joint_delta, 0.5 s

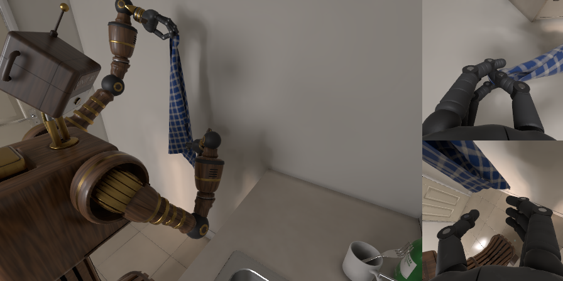R joints 32 17 123 -113 106 -73, 535 -129 1054, 35 71 -61, 55 -68 -48, 49, tips 0 -34 145, 23 32 147, 0 32 147, -23 33 147. L joints 118 -4 46 -131 105 159, 610 22 1592, 49 -75 -45, -13 45 -88, 0, tips 0 1 142, 23 13 140, 0 -12 149, -23 11 141. Torso joints 671. Camera -137 -731 1569, 72 53 -45, 59 -81 -2

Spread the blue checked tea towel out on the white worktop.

R531473369574503906496t500502499i500498500m500499500r500498500 Lt500481487i500500500m500523490r500501499
